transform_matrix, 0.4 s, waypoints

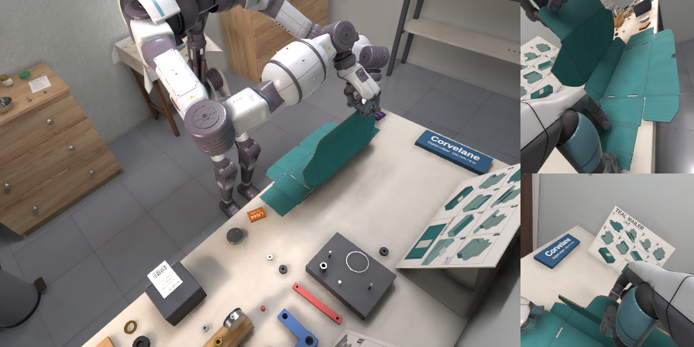R 674 83 220, -9 0 -100, 99 -8 -9, 0, tips 26 53 128, 27 75 137, 9 56 79. L 618 256 22, 0 1 -100, -59 81 1, 46, tips 20 -25 152, 30 -90 153, 6 -94 154. Base. Camera 1032 -675 907, -49 41 -77, 73 67 -10
right matrix: 0.078 0.993 -0.086 0.674 0.997 -0.078 0.003 0.083 -0.004 -0.086 -0.996 0.220; gripper: 0.000; thumb: 0.026 0.053 0.128; index: 0.027 0.075 0.137; middle: 0.009 0.056 0.079
left matrix: -0.810 -0.586 -0.002 0.618 -0.586 0.810 0.007 0.256 -0.002 0.007 -1.000 0.022; gripper: 0.046; thumb: 0.020 -0.025 0.152; index: 0.030 -0.090 0.153; middle: 0.006 -0.094 0.154
base: 0.000 0.000 0.000

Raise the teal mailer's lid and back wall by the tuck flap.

right matrix: 0.078 0.991 -0.111 0.689 0.997 -0.078 0.007 0.082 -0.002 -0.111 -0.994 0.262; gripper: 0.011; thumb: 0.025 0.036 0.132; index: 0.026 0.085 0.135; middle: 0.009 0.054 0.087
left matrix: -0.810 -0.587 -0.001 0.618 -0.587 0.810 0.002 0.257 0.000 0.002 -1.000 0.006; gripper: 0.053; thumb: 0.021 -0.021 0.153; index: 0.030 -0.094 0.155
